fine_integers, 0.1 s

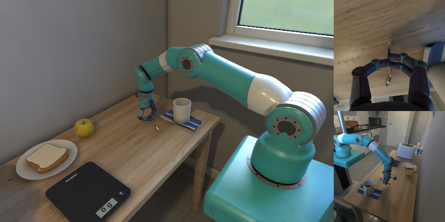R 586 -70 27, 0 0 -100, -22 -98 0, 0, tips 0 -6 106, 10 6 110, -10 6 110. Camera 58 492 564, 51 -67 -54, -80 -60 0
58641,-7019,2728,31209,-3407,1,0,0,-634,10563,967,647,10959,-967,597,10961

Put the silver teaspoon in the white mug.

58640,-7012,4722,31207,-3395,-9,48,0,676,9626,967,-826,9770,-967,-795,9935
